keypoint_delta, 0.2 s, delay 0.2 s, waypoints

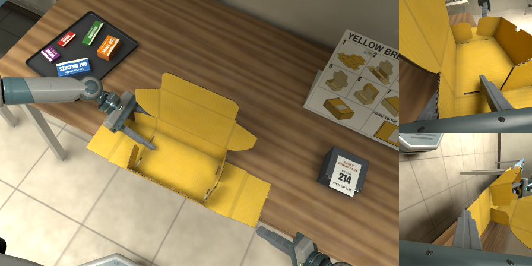R 278 1059 210, -60 57 56, -34 -81 47, 0. L -48 1062 510, 80 49 -36, -42 2 -91, 65. Base. Camera 1861, 8 89 45, 100 -9 0

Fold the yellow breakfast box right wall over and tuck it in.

R506512495505504502500496504 L500505498500503507497501499 B500500500
